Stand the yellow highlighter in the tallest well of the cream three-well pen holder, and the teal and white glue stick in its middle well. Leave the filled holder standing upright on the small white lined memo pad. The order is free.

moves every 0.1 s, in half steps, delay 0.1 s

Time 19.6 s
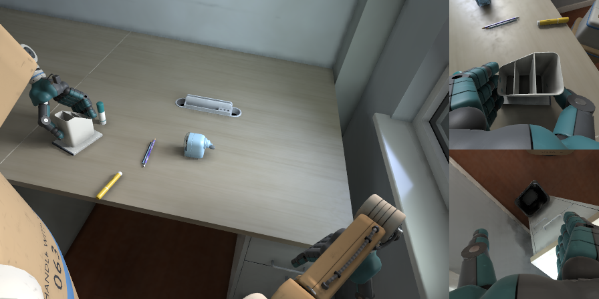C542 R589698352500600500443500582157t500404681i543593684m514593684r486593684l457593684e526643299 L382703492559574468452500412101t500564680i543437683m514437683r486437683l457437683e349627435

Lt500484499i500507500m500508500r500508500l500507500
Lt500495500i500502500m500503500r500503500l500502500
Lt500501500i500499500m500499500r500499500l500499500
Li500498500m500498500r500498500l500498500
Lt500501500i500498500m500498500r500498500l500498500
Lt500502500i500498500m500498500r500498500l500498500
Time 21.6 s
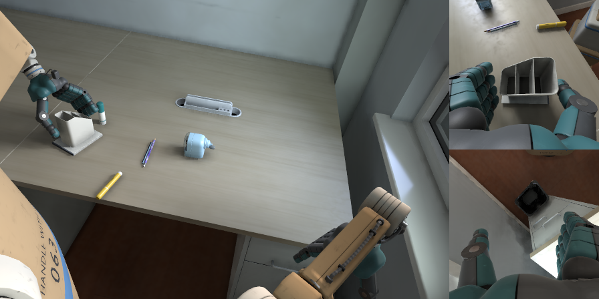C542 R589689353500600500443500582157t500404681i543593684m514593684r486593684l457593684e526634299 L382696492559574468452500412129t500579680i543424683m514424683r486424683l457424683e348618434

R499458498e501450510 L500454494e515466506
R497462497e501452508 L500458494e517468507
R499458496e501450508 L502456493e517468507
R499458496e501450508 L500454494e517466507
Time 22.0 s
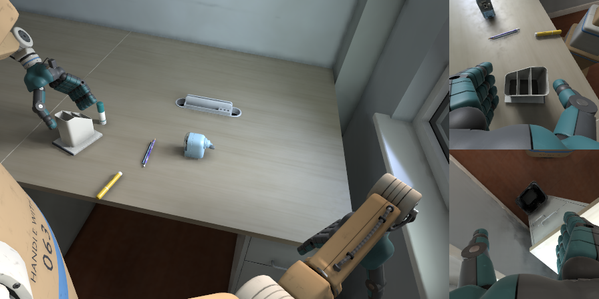C542 R589680353500600500443500582157t500404681i543593684m514593684r486593684l457593684e526625299 L382686492559574468452500412129t500579680i543424683m514424683r486424683l457424683e348609434

R499460496e501450510 L500456494e517466507
R497464497e501452510 L500460494e521470508
R499474496e499456509 L500472494e528478510
hold
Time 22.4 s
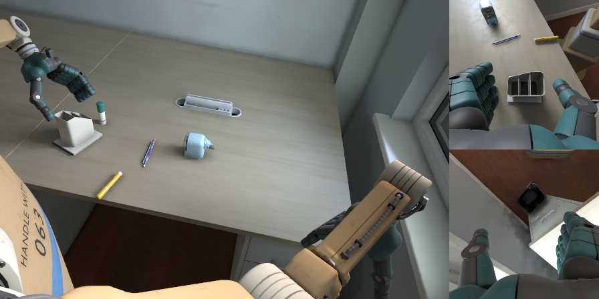C542 R589672353500600500443500582157t500404681i543593684m514593684r486593684l457593684e526616299 L382678493559574468452500412129t500579680i543424683m514424683r486424683l457424683e349602435

L501494491
R497498497
hold
hold
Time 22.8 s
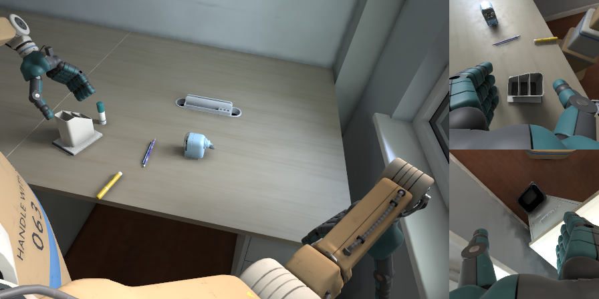C542 R589672353500600500443500582157t500404681i543593684m514593684r486593684l457593684e526616299 L382678492559574468452500412129t500579680i543424683m514424683r486424683l457424683e349602434

L504490499503500503500t500495500i500504500m500504500r500504500l500504500
L508486504504500507500t500490500i500510500m500510500r500510500l500510500
L512484511506500511500t500487500i500512500m500512500r500512500l500512500
L515484514509500514500t500487500i500512500m500512500r500512500l500512500
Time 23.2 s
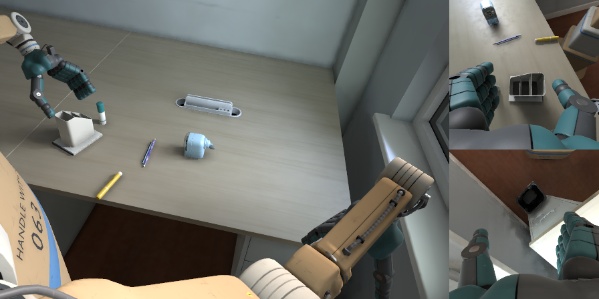C542 R589672353500600500443500582157t500404681i543593684m514593684r486593684l457593684e526616299 L383677494556577469452499412118t500574680i543430683m514430683r486430683l457430683e348600435

L518484515511500515500t500487500i500512500m500512500r500512500l500512500
L516486516510498518500t500487500i500512500m500512500r500512500l500512500
L514488516510498518500t500487500i500512500m500512500r500512500l500512500
L516490518511500515500t500488500i500512500m500512500r500512500l500512500
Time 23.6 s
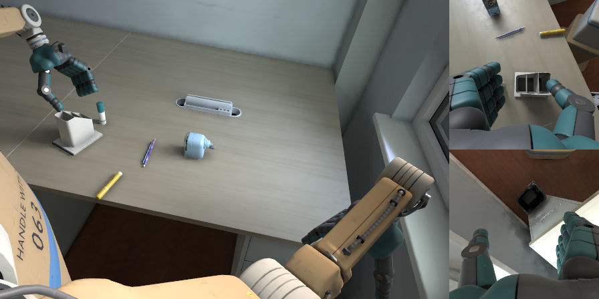C542 R589672353500600500443500582157t500404681i543593684m514593684r486593684l457593684e526616299 L386676498547585474452499412094t500562680i543443683m514443683r486443683l457443683e346597435

L516492518511500515500t500488500i500512500m500512500r500512500l500512500
L516492518509500516500t500497500i500501500m500501500r500501500l500501500
L516494516509500516500t500491500i500503500m500503500r500503500l500503500
L516498516509500516500t500496500i500503500m500503500r500503500l500503500
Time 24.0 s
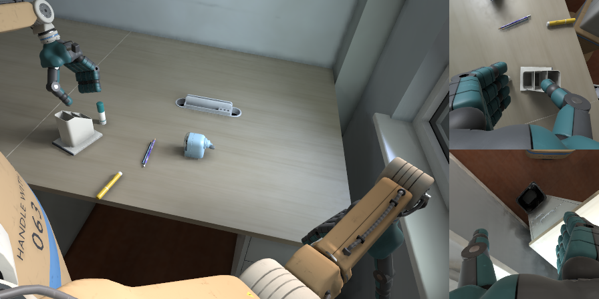C542 R589672353500600500443500582157t500404681i543593684m514593684r486593684l457593684e526616299 L390675504534592481452500412071t500551680i543454684m514454684r486454684l457454684e348596436

L516500516509500516500t500495500
L518500515509500516500t500494500
L518502515512500517500t500487498i500505499m500505499r500505499l500505499
L516506518512500517500t500498500i500501500m500501500r500501500l500501500
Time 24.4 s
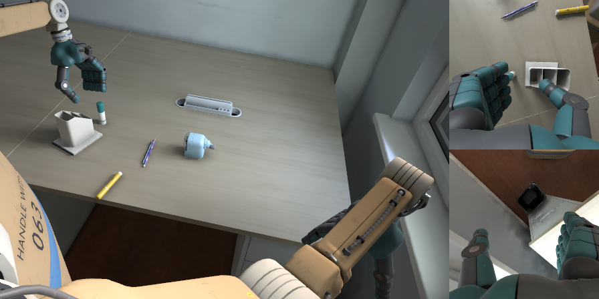C542 R589672353500600500443500582157t500404681i543593684m514593684r486593684l457593684e526616299 L394676508522597488453500412062t500545680i543457684m514457684r486457684l457457684e353599438

L515508518509500516500t500502500
L515510520509500516500
L516514518510500518500
L516514516510500518500
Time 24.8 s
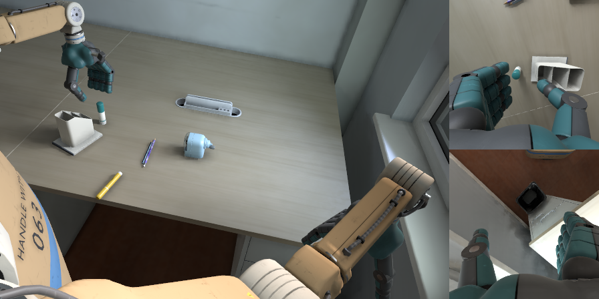C542 R589672353500600500443500582157t500404681i543593684m514593684r486593684l457593684e526616299 L397679514510599495453500412059t500544680i543459684m514459684r486459684l457459684e362603440

L513510513509502514500
L509506508507502508500
L504502501504500505500
hold
